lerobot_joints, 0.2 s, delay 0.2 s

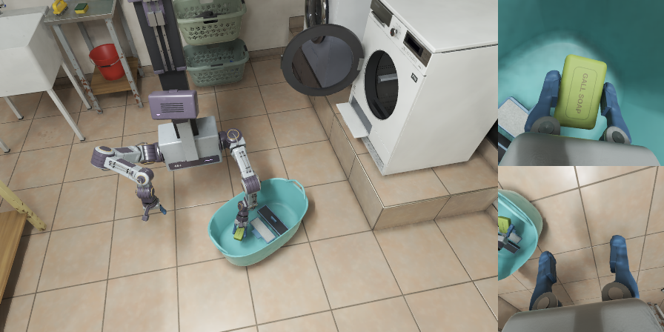R joints 145 39 50 123 69 -33 -15, 324 -218 537, -1 -2 -100, 1 -100 2, 72. L joints 76 9 1 95 -31 42 -57, 313 171 161, 47 -30 -83, -53 -84 0, 52. Torso joints 305. Base. Camera 1252 121 1868, -64 9 -76, 20 98 -5
{"right_j1.pos": 144.8, "right_j2.pos": 38.9, "right_j3.pos": 50.4, "right_j4.pos": 123.0, "right_j5.pos": 69.0, "right_j6.pos": -33.3, "right_j7.pos": -15.1, "right_grip.pos": 100, "left_j1.pos": 75.8, "left_j2.pos": 8.8, "left_j3.pos": 0.8, "left_j4.pos": 95.0, "left_j5.pos": -31.2, "left_j6.pos": 41.9, "left_j7.pos": -57.3, "left_grip.pos": 72, "t1.pos": 305.1, "forward.pos": 0.0, "left.pos": 0.0, "turn_left.pos": 0.0}

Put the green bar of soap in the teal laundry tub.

{"right_j1.pos": 144.8, "right_j2.pos": 38.9, "right_j3.pos": 50.4, "right_j4.pos": 123.0, "right_j5.pos": 69.0, "right_j6.pos": -33.3, "right_j7.pos": -15.1, "right_grip.pos": 100, "left_j1.pos": 50.1, "left_j2.pos": 5.1, "left_j3.pos": 5.7, "left_j4.pos": 54.6, "left_j5.pos": -22.8, "left_j6.pos": 29.4, "left_j7.pos": -47.0, "left_grip.pos": 60, "t1.pos": 305.2, "forward.pos": 0.0, "left.pos": 0.0, "turn_left.pos": 0.0}
